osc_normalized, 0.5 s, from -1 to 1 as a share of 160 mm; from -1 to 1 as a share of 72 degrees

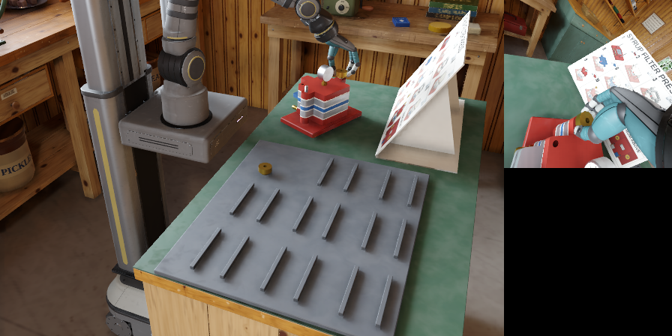R 458 175 124, -1 0 -100, 90 45 -1, 22, tips 12 22 104, 18 56 105, 3 57 105. Base. Camera 728 -1112 657, -32 77 -55, 92 38 -1

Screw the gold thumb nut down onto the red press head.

[0.012, 0.000, 0.001, 0.001, -0.007, -0.407, 0.81, 0.000, 0.000, 0.000, 0.000, 0.000, 0.000, 0.000, 0.000, 0.000, 0.000, 0.000, 0.000]
